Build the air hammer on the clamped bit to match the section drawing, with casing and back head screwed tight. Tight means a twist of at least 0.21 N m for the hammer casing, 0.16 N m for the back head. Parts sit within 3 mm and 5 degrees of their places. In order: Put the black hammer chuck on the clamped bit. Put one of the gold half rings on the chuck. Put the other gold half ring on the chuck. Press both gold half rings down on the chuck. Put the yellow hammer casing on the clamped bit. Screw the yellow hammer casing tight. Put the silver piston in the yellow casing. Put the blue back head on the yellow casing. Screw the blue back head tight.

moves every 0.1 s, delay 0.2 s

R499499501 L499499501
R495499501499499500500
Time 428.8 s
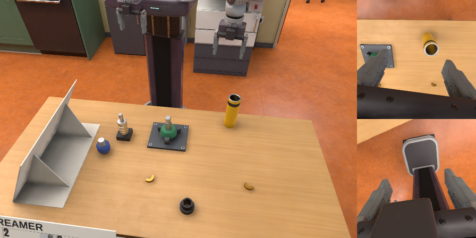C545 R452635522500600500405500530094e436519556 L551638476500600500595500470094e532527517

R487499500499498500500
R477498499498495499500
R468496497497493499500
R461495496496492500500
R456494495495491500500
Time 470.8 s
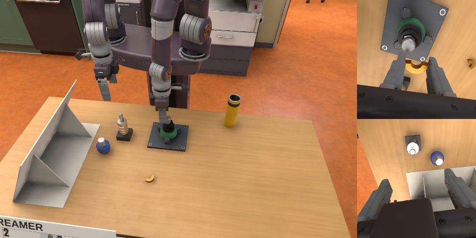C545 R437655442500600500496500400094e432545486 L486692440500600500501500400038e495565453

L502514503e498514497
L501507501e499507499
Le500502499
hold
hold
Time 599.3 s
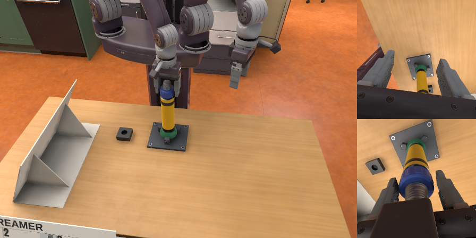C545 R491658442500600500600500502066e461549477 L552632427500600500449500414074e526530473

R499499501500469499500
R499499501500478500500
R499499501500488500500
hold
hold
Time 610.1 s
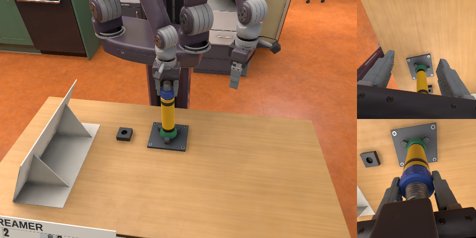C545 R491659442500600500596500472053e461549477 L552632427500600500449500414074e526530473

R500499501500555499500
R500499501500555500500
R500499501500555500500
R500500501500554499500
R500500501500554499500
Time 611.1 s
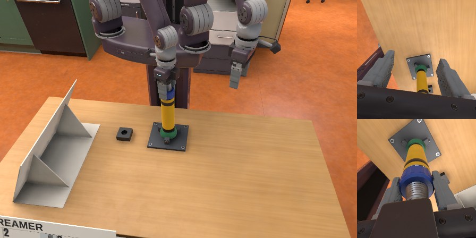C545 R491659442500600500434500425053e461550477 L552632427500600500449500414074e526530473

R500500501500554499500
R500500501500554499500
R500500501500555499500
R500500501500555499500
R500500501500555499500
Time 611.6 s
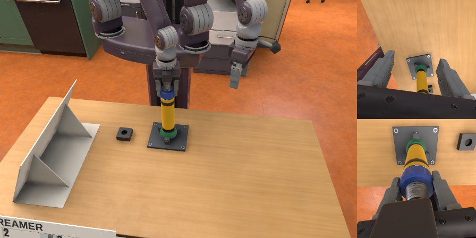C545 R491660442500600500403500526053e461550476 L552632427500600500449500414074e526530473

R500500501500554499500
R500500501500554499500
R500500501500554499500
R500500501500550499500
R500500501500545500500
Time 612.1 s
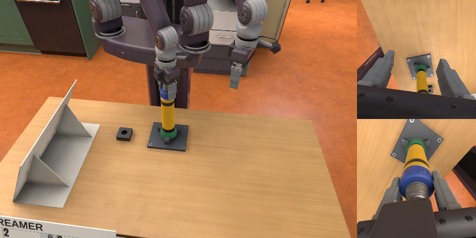C545 R491660442500600500460500591053e461550476 L552632427500600500449500414074e526530473

R500500501500539500500
R500500501500533500500
R500499501500527500500
R500499501500523500500
R500499501500518500500
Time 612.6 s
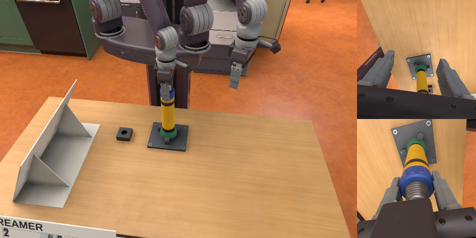C545 R491660442500600500526500597053e461550476 L552632427500600500449500414074e526530473

R500500502500513500500
R500500502500507500500
hold
hold
R500499501500500500500
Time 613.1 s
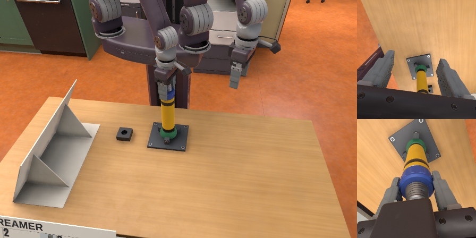C545 R491660442500600500545500589053e461550476 L552632427500600500449500414074e526530473

hold
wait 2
R500499501500499500514
R500499501500499500512
hold
hold
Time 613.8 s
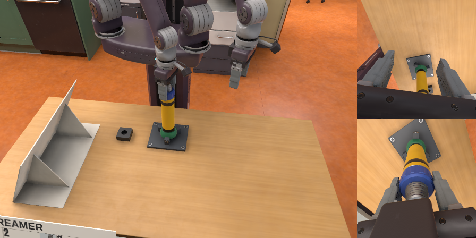C545 R491660442500600500545500589065e461550476 L552632427500600500449500414074e526530473

R498500501
R498500501500493500500
R498499500500485499500
R499499500500475499500
R499499501500467500500
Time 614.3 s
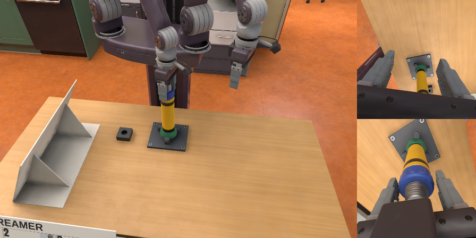C545 R491660442501600500532500595065e461550476 L552632427500600500449500414074e526530473

R499500501500458500500
R499500501500450500500
R499499501500446500500
R500499501500445500500
R500499501500445500500
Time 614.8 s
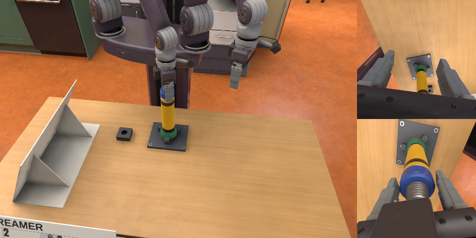C545 R491660442500600500459500591065e461550476 L552632427500600500449500414074e526530473

R499499501500445500500
R499499501500446499500
R499499500500446499500
R499499500499445500500
R499499501499445500500
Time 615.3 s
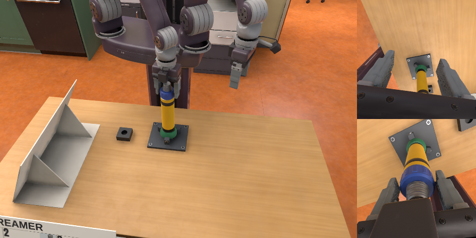C545 R491660442501600500401501514065e461550476 L552632427500600500449500414074e526530473

R499499502500451500500
R499499501500458500500
R499499500500467500500
R499500500500476500500
R499500500500487500500
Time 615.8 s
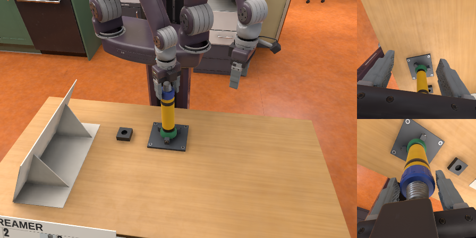C545 R491660442501600500423501436065e461550476 L552632427500600500449500414074e526530473

R499499501500495500500
R499499501
R499499501500500500460
R499500501499500500460
R499499501499501500490
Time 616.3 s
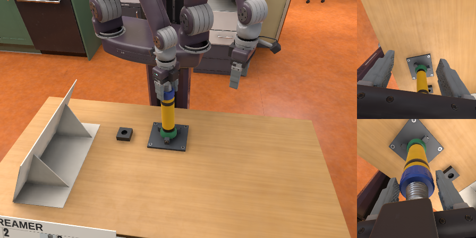C545 R491660442501600501431501427054e461550476 L552632427500600500449500414074e526530473

R499499501500501500490
R499499501500500500490
hold
hold
hold
hold
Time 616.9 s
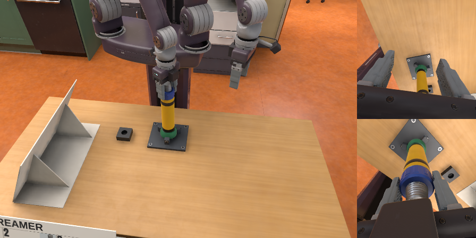C545 R491660442501600500431501428054e461550476 L552632427500600500449500414074e526530473

R499499501500506500500
R499499501500513500500
R499500501500519500500
R499500501500523500500
R499500501500525500500
R500500501500526500500
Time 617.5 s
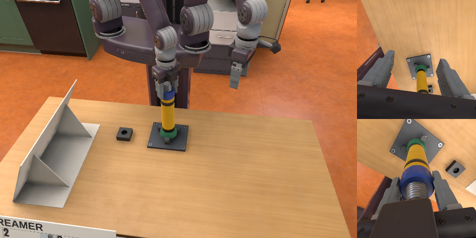C545 R491660442501600500415501447054e461550476 L552632427500600500449500414074e526530473

R500500501500524500500
R500500501500522500500
R499500501500520500500
R499500502500517500500
R499500502500514500500
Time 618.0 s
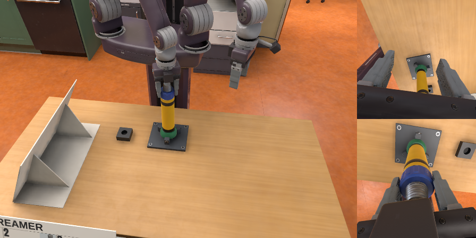C545 R491660442501600500401501487054e461550476 L552632427500600500449500414074e526530473

R500500501500512500500
R500500501501511500500
R500500501500510500500
R500500501500510500500
R500500501500509500500
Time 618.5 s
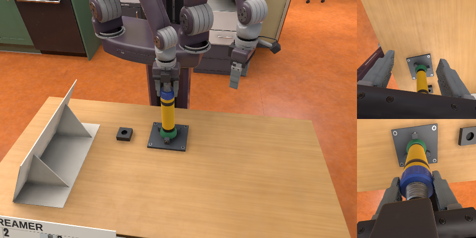C545 R491660442500600500401501510054e461550476 L552632427500600500449500414074e526530473

R499500501500509500500
R499500501500509500500
R499500501500510500500
R500500501500509500500
R500500501500509500500
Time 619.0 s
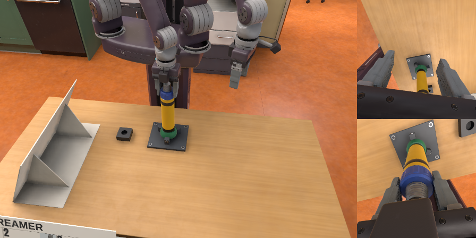C545 R491660442501600500404501527054e461550476 L552632427500600500449500414074e526530473

R500500501500509500500
R500500501500510500500
R500500501500510500500
R500500501500509500500
R500500501500509500500
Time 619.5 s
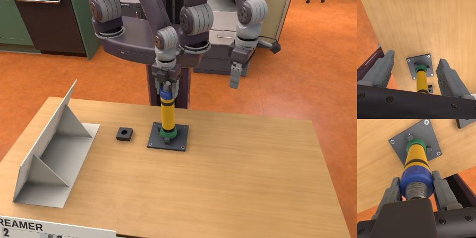C545 R491660442500600500410500544054e461550476 L552632427500600500449500414074e526530473

R500499501500509500500
R500499501500510500500
R500499501500510500500
R500499501500509500500
R500499501500507500500
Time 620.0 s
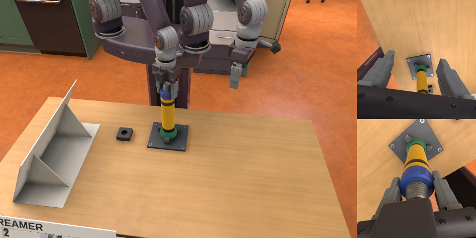C545 R491660442500600500420500560054e461550476 L552632427500600500449500414074e526530473

R500499501500505500500
R500499501500504500500
R500499501500504500500
R499499501500500500500
hold
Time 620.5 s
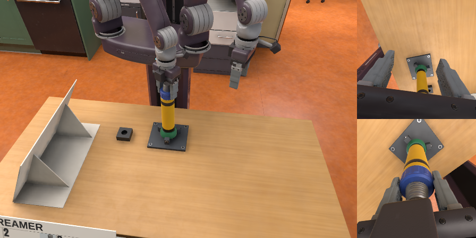C545 R491660442500600500424500565054e461550476 L552632427500600500449500414074e526530473

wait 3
R500499501500500500500
R500499501500501500500
R500499501500502500500
R499499501500503500500
R499499501500503500500
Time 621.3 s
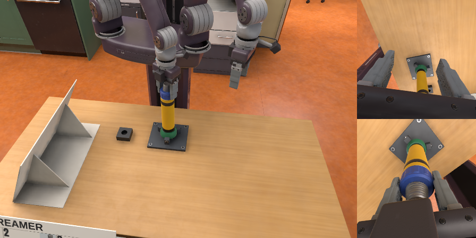C545 R491660442500600500424501566054e461550476 L552632427500600500449500414074e526530473

R500499501500503500500
hold
hold
hold
R499499501500502500500
R499499501500503500500
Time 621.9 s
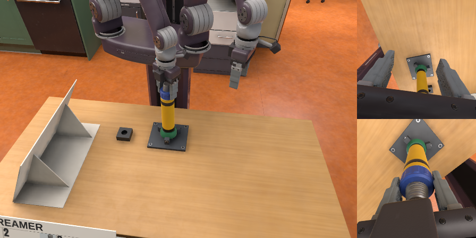C545 R491660442500600500426501568054e461550476 L552632427500600500449500414074e526530473

R499499501500504500500
R499500501500504500500
R500500501500504500500
R500500501500504500500
R499500501500503500500
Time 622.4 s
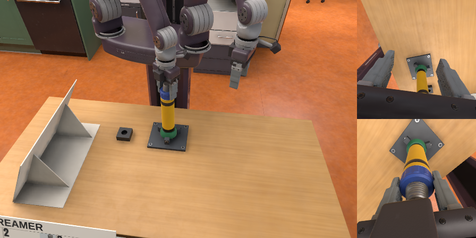C545 R491660442500600499429501571054e461550476 L552632427500600500449500414074e526530473

hold
hold
hold
R500500501500501500524
hold
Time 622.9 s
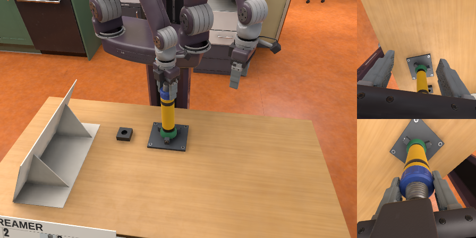C545 R491660442500600499431501573054e461550476 L552632427500600500449500414074e526530473

hold
hold
R498498501
R498492501
R499485500
R500476500
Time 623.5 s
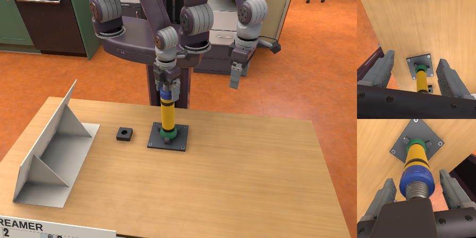C545 R491660442500600500432500573078e461549477 L552632427500600500449500414074e526530473

R499470501
R498464502
R496462503
R487467506
R476475509
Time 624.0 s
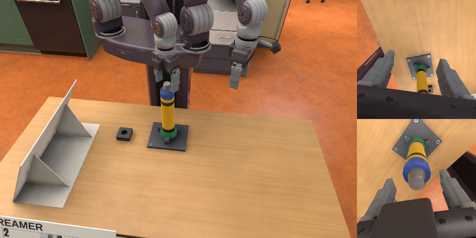C545 R491645442501600499432501573078e455541483 L552632427500600500449500414074e526530473

R467486512
R462494514
R460497515
R460497515
R460497515
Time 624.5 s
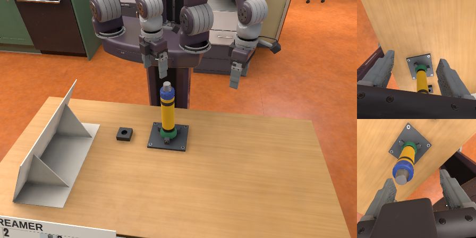C545 R476636447501600499432501573078e443534493 L552632427500600500449500414074e526530473

R460497515e482488516 Le500501500
R461496515e484487515 Le500502500
R462496515
R466497513
R471498511
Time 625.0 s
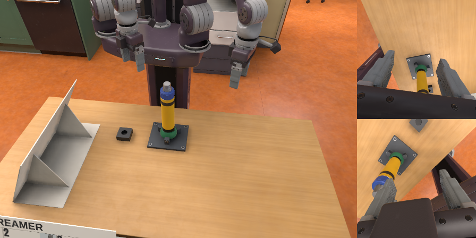C545 R455634456501600499432502573078e433529502 L552632427500600500449500414074e526530473

R478499508
R485499506
R492500504
hold
R499500500
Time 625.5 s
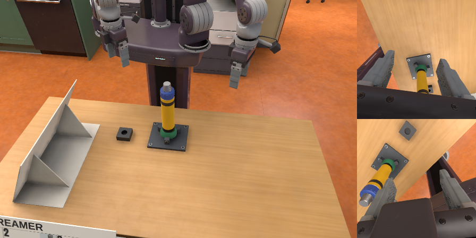C545 R445633460501600499432501573078e430528508 L552632427500600500449500414074e526530473

hold
hold
hold
hold
R499500500
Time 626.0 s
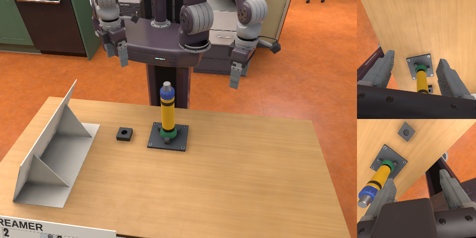C545 R445633460500600499432501573078e430528508 L552632427500600500449500414074e526530473

hold
hold
hold
hold
hold
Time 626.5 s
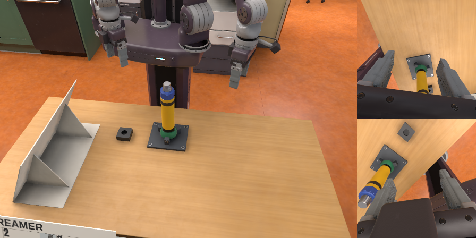C545 R445633459500600500432501573078e430528507 L552632427500600500449500414074e526530473

done
